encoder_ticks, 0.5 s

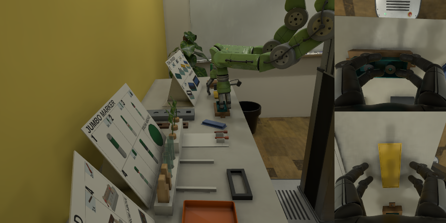R joints 23 -14 35 73 142 115 -61, 412 -342 28, 0 0 -100, -100 1 0, 91, tips 18 -56 147, 18 51 147, -18 52 147, -18 -52 147. L joints -39 -2 38 52 146 112 92, 395 -74 28, -7 0 -100, 1 100 0, 35, tips 18 26 131, 18 -25 131, -18 -20 127, -18 20 128. Torso joints 818. Base. Camera 525 1158 526, 13 -92 -38, -99 -11 -8
2315,1892,2445,2873,3660,3357,1354,91,18,-56,147,18,51,147,-18,52,147,-18,-52,147,1600,2030,2483,2641,3706,3326,3097,35,18,26,131,18,-25,131,-18,-20,127,-18,20,128,818,0,0,2048

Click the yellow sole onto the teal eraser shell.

2315,1898,2425,2866,3678,3324,1370,56,18,-41,147,18,29,147,-18,31,147,-18,-29,147,1601,2024,2495,2645,3698,3342,3088,35,18,26,130,18,-25,131,-18,-25,131,-18,25,130,818,0,0,2048
